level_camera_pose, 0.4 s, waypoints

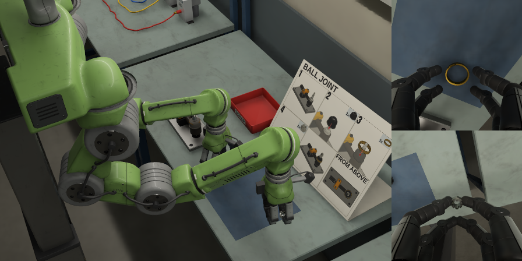R 119 1100 877, 0 100 0, 19 0 -98, 11, tips 19 -13 146, 18 14 146, -18 5 145, -18 -5 145. L -25 1228 1197, 1 100 0, -63 0 -78, 47, tips 18 32 147, 18 -31 147, -18 -31 147, -18 31 147. Base. Camera 1260, -5 67 74, 100 8 0
R530775469500600500519500402011t500500500i500500500m500500500r500500500 L494807549501600500437500422047t500500500i500500500m500500500r500500500 B500500500

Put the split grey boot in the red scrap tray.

R530775469500600500519500402000t500516493i499477489m500478488r500522488 L491791554500600499440500420048i500499500m500499500r500501500
